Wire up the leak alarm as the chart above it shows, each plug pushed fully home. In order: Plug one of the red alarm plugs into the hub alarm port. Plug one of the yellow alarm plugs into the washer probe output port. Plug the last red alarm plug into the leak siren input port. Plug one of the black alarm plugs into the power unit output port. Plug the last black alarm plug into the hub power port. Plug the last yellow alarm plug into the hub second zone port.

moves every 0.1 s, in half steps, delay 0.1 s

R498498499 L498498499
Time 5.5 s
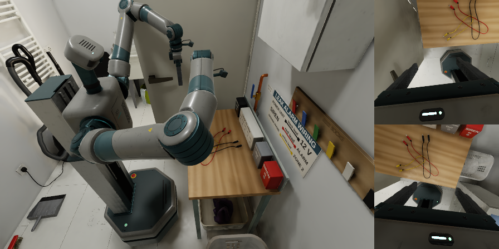C541 R510626402500600500509500400128e494569320 L481623499500600500509500400129e415533548

B500500497
B500499490
B499498480
B498497469
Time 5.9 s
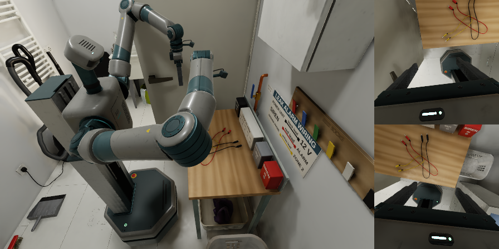C541 R509625400500600500507500400128e493569319 L482623498500600500507500400129e416533548

B498497459
B498496450
B498495442
B497494434
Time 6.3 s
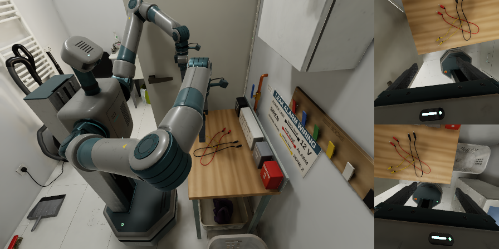C541 R505625383500600500494500400128e480569305 L491623483500600500494500400129e430533542

B496494427
B496494422
B496493419
B496493416
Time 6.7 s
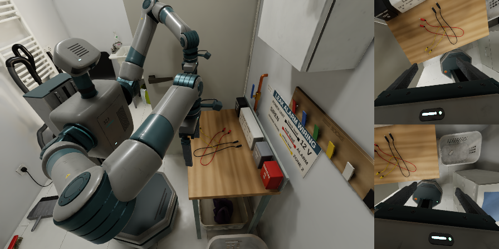C541 R494625354500600500474500404128e455569285 L501623455500600500474500404129e452533527

B496493415
B496493415
B496493416
B496493419
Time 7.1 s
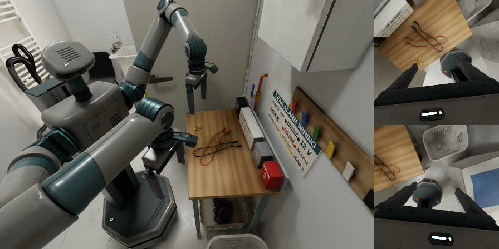C541 R472626322500600500449500414128e410569265 L505623418500600500449500414129e480533496

B496494424
B497494430
B497495436
B498495444
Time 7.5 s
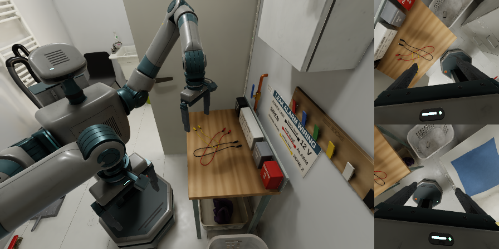C541 R451625305500600500434500425128e385569260 L502623393500600500434500425129e490533477

B498496453
B498497462
B498498472
B499499482
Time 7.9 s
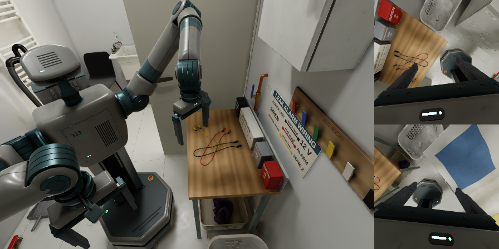C541 R436626295500600500425500434128e362569259 L497623376500600500425500434129e497533459

hold
hold
hold
hold
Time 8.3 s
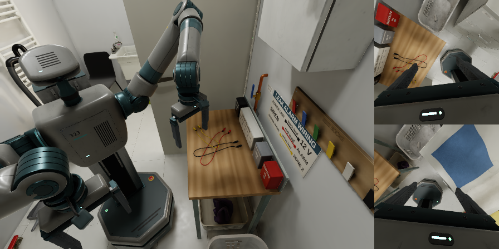C541 R433626294500600500423500436128e357569260 L496623373500600500423500436129e498533455

hold
L499498502500498500491
L509502516499492498500e514518512
L522506533499484498489e525534534
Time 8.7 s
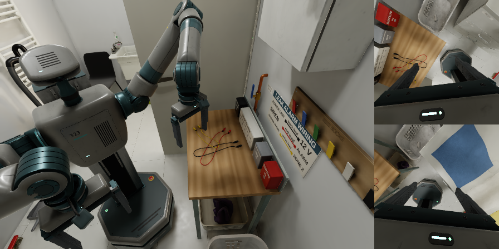C541 R433625294500600500423500436128e357569260 L496623373500600500424500435119e498533456

L538514557499472496500e526546559
L553522578501460496490
L560528589500454494500
L563534592500452494491
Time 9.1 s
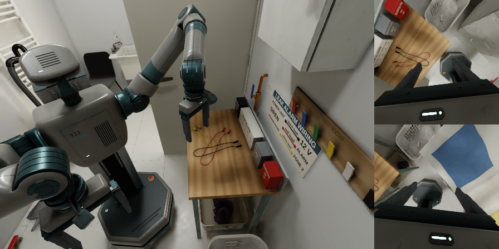C541 R434626294500600500423500436128e357569259 L503626383501600500435501424101e502539464

L561538590500452494500
L561544590502450493491
L561548590502450493500
L558550589502450493491
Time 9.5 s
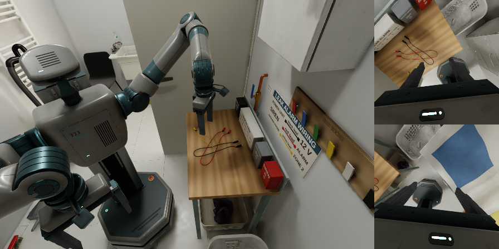C541 R433625294500600500423500436128e357569259 L513633397504600500459502409083e502547479

L557552587502452491500
L555556586502452491491
L554558584502450491500
L554562584502450493490
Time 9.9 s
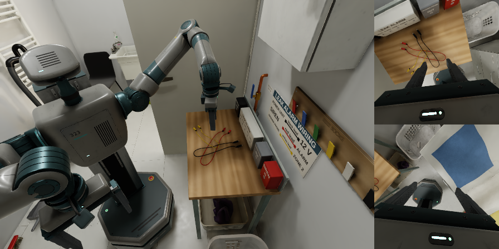C541 R434625294500600500423500436128e357569259 L523642411507600502485503401065e501556491

L554564584502450493500
L554568582502450493491
L551570581502450491500
L551570581502450491491
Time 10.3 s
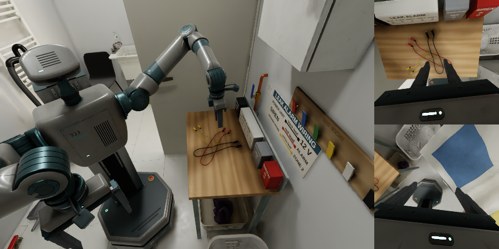C541 R434625294500600500423500436128e357569259 L532653424509599504514503401046e499563498

L549572581502450491500
L549572579500452494495
L548574577500452494500
L548576575500452494500
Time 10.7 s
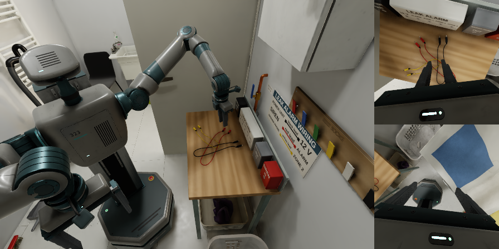C541 R433625294500600500423500436128e357569259 L541665437511599507541502409032e497565502

L546578576502450493500
L543580575502452493500
L543584573502454493500
L542586571504458493500
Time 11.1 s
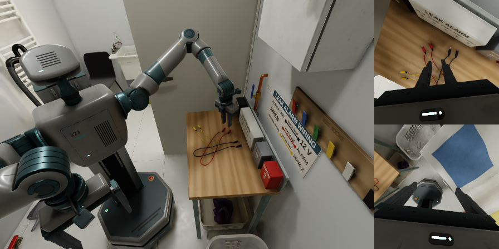C541 R434625294500600500423500436128e357569259 L549679450511599511564501423032e498568502

L535586562505464494500
L529580556505470494500
L521566544503476495500
L514550533503482495500
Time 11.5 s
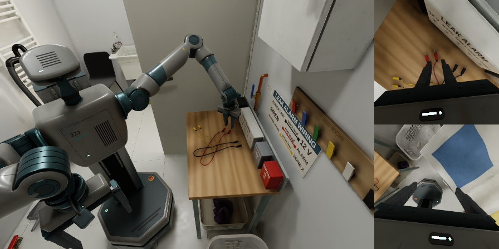C541 R434625294500600500423500436128e357569259 L555693460511598515579501438032e502575502

L508530519501488498500
hold
hold
hold
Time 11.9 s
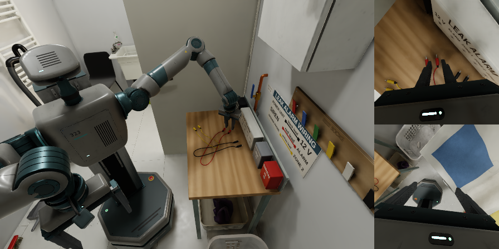C541 R434625294500600500423500436128e357569259 L557699463511598517583500444032e505579502

hold
hold
hold
L496494499
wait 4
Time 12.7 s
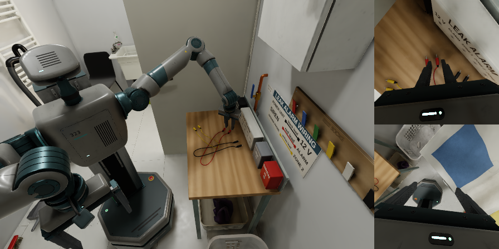C541 R434625294500600500423500436128e357569259 L556698463511598517583500444032e504579502

L498502501
L498510501
L498518499
L498526499500502500500
L498530499
